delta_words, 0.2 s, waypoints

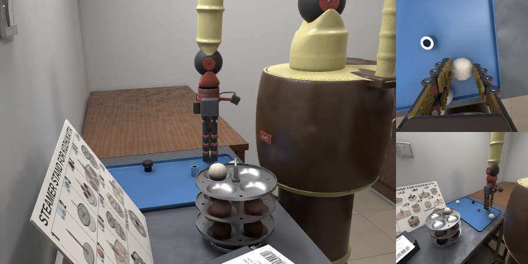R 26 433 1121, 0 100 0, -5 0 100, 38. Camera 490, -1 31 95, 100 2 0

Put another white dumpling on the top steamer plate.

R right 1 up 39 near 20 ccw 1 close 5
